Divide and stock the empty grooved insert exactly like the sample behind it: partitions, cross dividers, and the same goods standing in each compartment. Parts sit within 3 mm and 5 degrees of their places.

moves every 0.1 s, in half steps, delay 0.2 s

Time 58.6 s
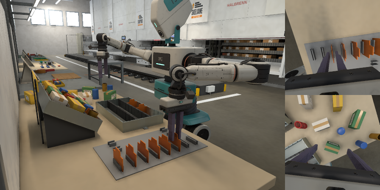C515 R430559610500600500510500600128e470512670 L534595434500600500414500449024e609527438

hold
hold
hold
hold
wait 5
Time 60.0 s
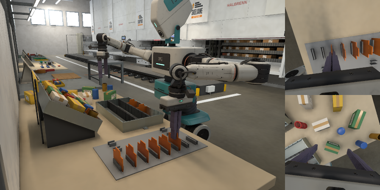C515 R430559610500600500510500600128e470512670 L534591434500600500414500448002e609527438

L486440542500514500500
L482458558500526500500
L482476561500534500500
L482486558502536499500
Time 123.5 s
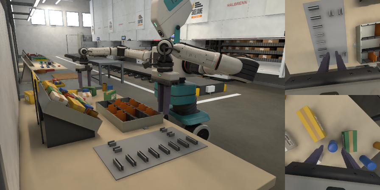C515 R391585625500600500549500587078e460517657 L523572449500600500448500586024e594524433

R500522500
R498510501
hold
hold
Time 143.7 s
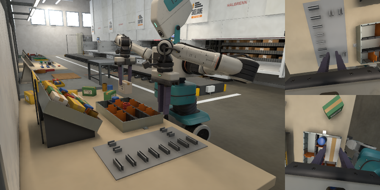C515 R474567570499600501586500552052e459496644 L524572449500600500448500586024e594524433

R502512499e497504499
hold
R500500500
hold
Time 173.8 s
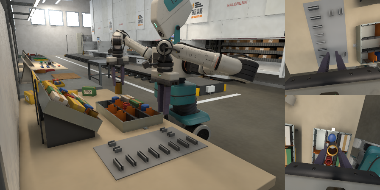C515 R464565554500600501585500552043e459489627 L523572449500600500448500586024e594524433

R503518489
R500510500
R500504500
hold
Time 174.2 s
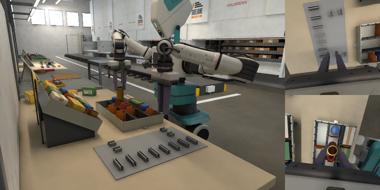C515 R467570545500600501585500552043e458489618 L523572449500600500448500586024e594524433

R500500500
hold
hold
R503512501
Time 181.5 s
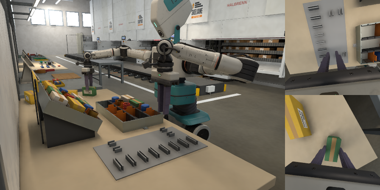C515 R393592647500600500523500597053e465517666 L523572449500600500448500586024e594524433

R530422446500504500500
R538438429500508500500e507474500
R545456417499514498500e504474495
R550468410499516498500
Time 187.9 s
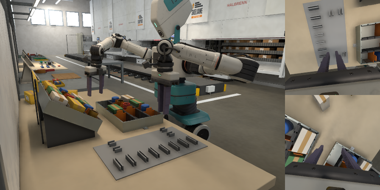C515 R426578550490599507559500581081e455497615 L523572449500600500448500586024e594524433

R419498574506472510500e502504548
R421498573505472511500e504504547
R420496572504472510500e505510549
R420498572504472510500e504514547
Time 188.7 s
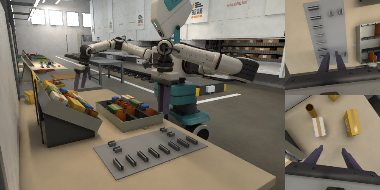C515 R391577583474596505519500598081e455502637 L523572449500600500448500586024e594524433

R422498571502472511500e506522532
R422498571500474512500e502518522
R422498571499478510500e497522511
R432504562500484507500
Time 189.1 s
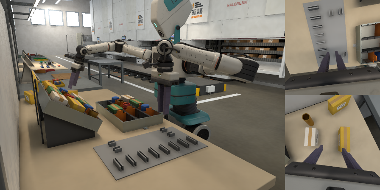C515 R374577599466594499498500600081e456506644 L523572449500600500448500586024e594524433

R448514549500492504500
R467518530501496502500
R486518511
R496514500
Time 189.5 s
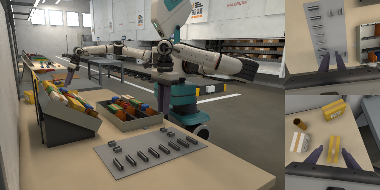C515 R361579612463593495488500599081e455512645 L523572449500600500448500586024e594524433

R500508500
R500504500
R500502500
hold
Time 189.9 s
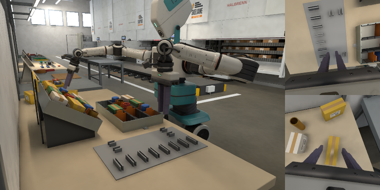C515 R359581612463593495487500599081e454513644 L523572449500600500448500586024e594524433

hold
R501510502
R502522503
R502536503
R501542502
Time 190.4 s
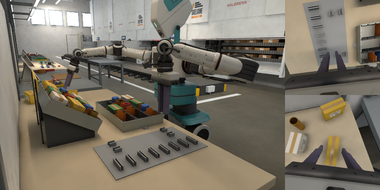C515 R360582612463593495487500599081e454514644 L523572449500600500448500586024e594524433

R501534502
R500522500
R500510500
hold
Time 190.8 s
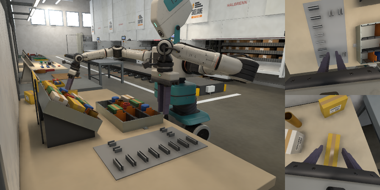C515 R360590613463593495487500599081e454517645 L523572449500600500448500586024e594524433

hold
R500500500500500500460
R500500500500500500460
R500500500500500500460
hold
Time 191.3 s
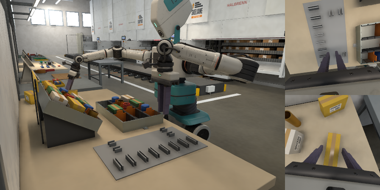C515 R360591613463593495487500599081e454518645 L523572449500600500448500586024e594524433

R500500500500500500460
R500500500500500500490
R502492499500500500490
R503476498500500500490
R516460488500502500500
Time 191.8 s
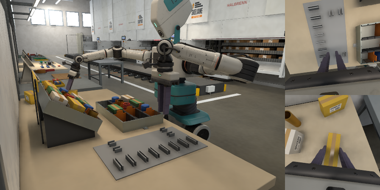C515 R360591613463593495487500599052e454518645 L523572449500600500448500586024e594524433

R538450467500508500500
R559452451500516500500
R574466441500526500500e513460509
R580480435499532498500e508460495
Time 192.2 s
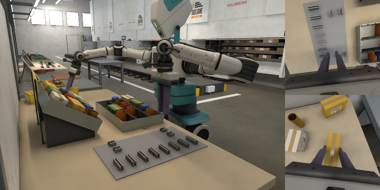C515 R366583608463593497492500600052e456511648 L523572449500600500448500586024e594524433

R580484435499536498500
R581484437499536498500
R583484436499536498500
R582484434499536498500
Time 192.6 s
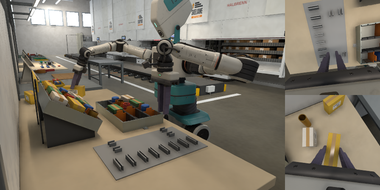C515 R381579596463593505513500599052e457505646 L523572449500600500448500586024e594524433

R581484433500536500500e495470444
R582486434500536500500e498468437
R583486436499536498500e499472434
R583484436499536498500e500476432
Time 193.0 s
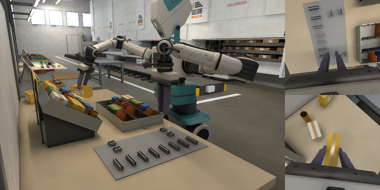C515 R398575581465593515540500592052e456498637 L523572449500600500448500586024e594524433

R582484434499536498500e504478427
R582484434500536500500
R582484434500536500500
R582484434500534500500
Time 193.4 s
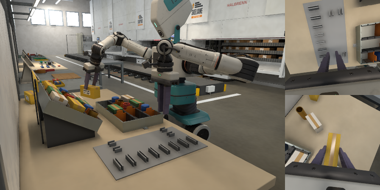C515 R417572567471593524563500577052e456493621 L523572449500600500448500586024e594524433

R584486435500532500500
R576488440498526501500
R561494450497516499500
R542500466499506498500
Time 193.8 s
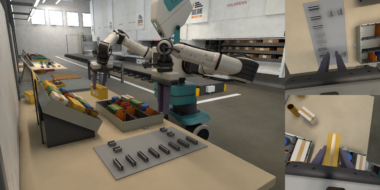C515 R435569553478592531582500558052e459490604 L523572449500600500448500586024e594524433

R520508483
R507510493
R502506499
R500502500
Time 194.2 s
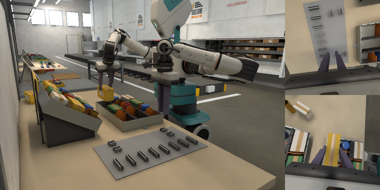C515 R444569545481593532586500552052e461490596 L523572449500600500448500586024e594524433

hold
hold
hold
R500514500e502498496
R501530502
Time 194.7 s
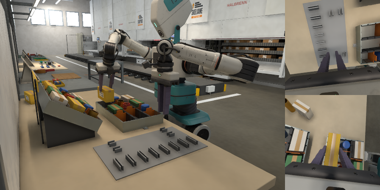C515 R445570544481593532585500552052e461491596 L523572449500600500448500586024e594524433

R501548502
R500562500500502500500
R500566500
R500556500
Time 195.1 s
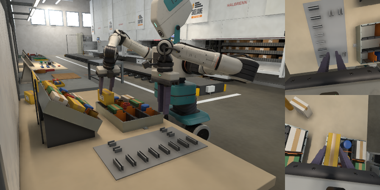C515 R445577545481593532586500552052e460492595 L523572449500600500448500586024e594524433

R500538500
R500522500
hold
R502500499
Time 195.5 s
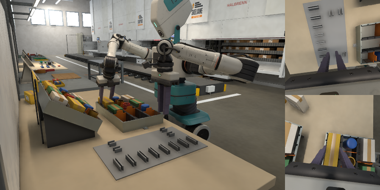C515 R445589545481593532586500551052e458499593 L523572449500600500448500586024e594524433

hold
hold
R501500502500500500515
hold
hold
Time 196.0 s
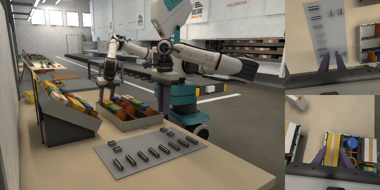C515 R445590545481593532586500551052e458499592 L523572449500600500448500586024e594524433

hold
hold
hold
R499498498
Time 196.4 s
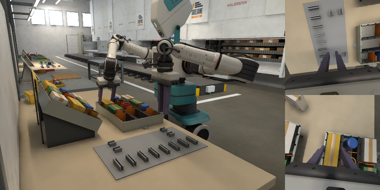C515 R445590545481593532586500551067e458499593 L523572449500600500448500586024e594524433

R500484500
R497466502
R478448507497504499500
R460442511496512498504
R454460513493522497500
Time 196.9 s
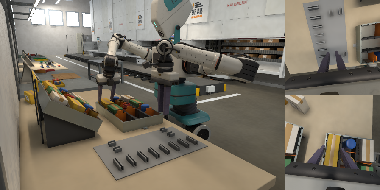C515 R444585545481593532586500551067e458497594 L524572449500600500448500586024e594524433

R454484513490532495500
R458496512488536496500
R459500509488536496500
R460502508486534497500
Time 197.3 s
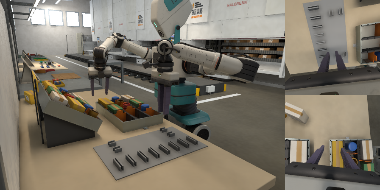C515 R434578548490595529594500533071e457496599 L523572449500600500448500586024e594524433

R459500509487534499505
R459500509487534499500e495504518
R460500508486536500500
R459500507487536501500
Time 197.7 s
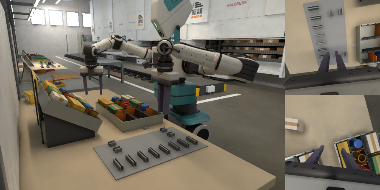C515 R425578550499598520600500507076e455499604 L523572449500600500448500586024e594524433

R459502509488534503504
R456500509486534504500
R456498509486534504500
R458498508488534503500
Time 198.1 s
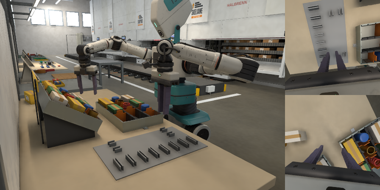C515 R416578552502599510598500480080e453501608 L523572449500600500448500586024e594524433

R458500508487534506500
R456500509488536507500
R454500510488536507504
R453500508488534507500
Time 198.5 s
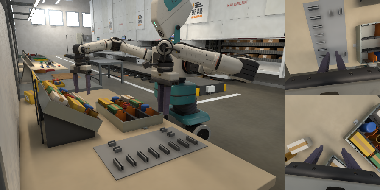C515 R406578554500600500589500455080e452503612 L523572449500600500448500586024e594524433

R454498510489534509500
R453498511490536511500
R453498511490536511504
R454498510490534511500
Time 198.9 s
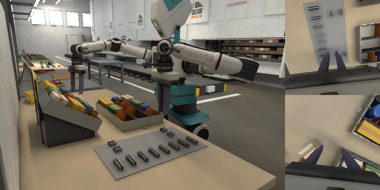C515 R396578556493599492573500432084e452504616 L523572449500600500448500586024e594524433

R453498511493534511500
R451498512493534511500
R453498511493534511500
R452498514494536513503
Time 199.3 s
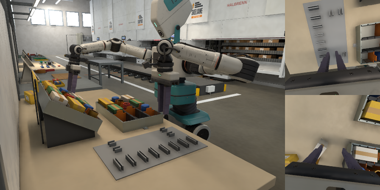C515 R386577559482598489553500415084e452504618 L523572449500600500448500586024e594524433

R452498514494536513500
R450498515497534514494
R447500514497532514500
R444508516499524510500
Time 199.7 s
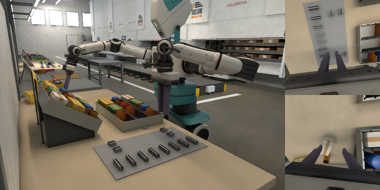C515 R373577562469595492524500403087e451505616 L523572449500600500448500586024e594524433

R447516517500516507504
R468520509
R488518503
R498512501
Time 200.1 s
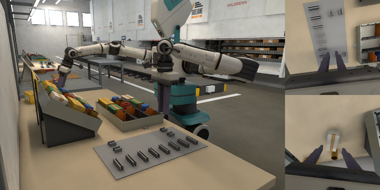C515 R364579565463593496511500401081e451509610 L523572449500600500448500586024e594524433

R500508500
hold
hold
hold
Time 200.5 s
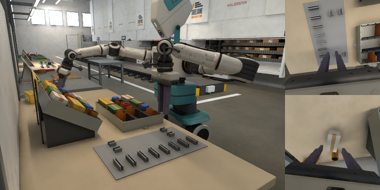C515 R363581565463593496512500401081e450511610 L523572449500600500448500586024e594524433

R500510500
R498522501
R499536503
R499542503
R500536500
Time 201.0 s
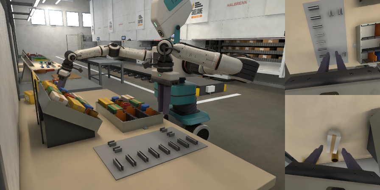C515 R363585565463593496512500401081e450513610 L523572449500600500448500586024e594524433

R500522500
hold
hold
hold
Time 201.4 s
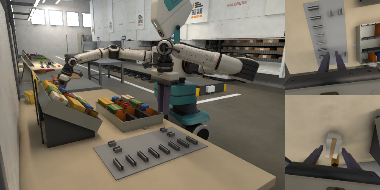C515 R363591565463593496512500401081e449516610 L523572449500600500448500586024e594524433

R500500500500500500460
R500500500500500500460
R500500500500500500460
hold
R500500500500500500460
R500502500500500500490
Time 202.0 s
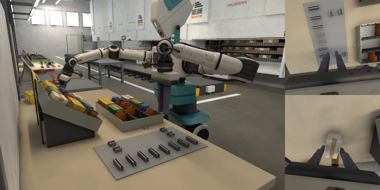C515 R363591566463593496512500401056e449516610 L523572449500600500448500586024e594524433

R500492500500500500490
R500476500500500500490
R503446501
R510414501
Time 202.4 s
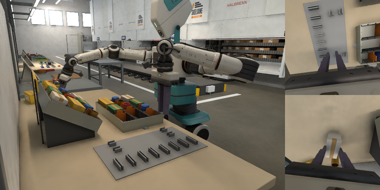C515 R363590566463593496512500401052e450516610 L523572449500600500448500586024e594524433

R526400500500496500500
R549406500500488500500
R569428501500478500500
R584458502499468498500
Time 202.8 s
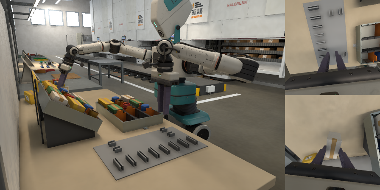C515 R367572565463593495514500401052e451507613 L523572449500600500448500586024e594524433

R589484498501462497500
R591496490501462497500
R591500483499462498500
R589502477499460498500
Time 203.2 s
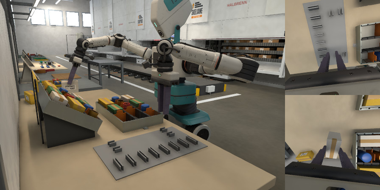C515 R388564565465593485541500409052e457495634 L523572449500600500448500586024e594524433

R587504473501460497500
R586504472502462499500
R589502468500462500500
R587502466499462498500e507496512
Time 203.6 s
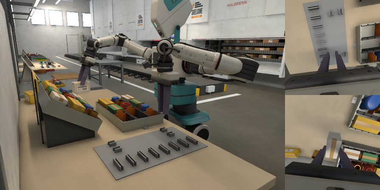C515 R405565560471593477563500422052e459495641 L523572449500600500448500586024e594524433

R584502464499462498500
R581502460501462497500
R581502456502462499500
R579502453500460500500
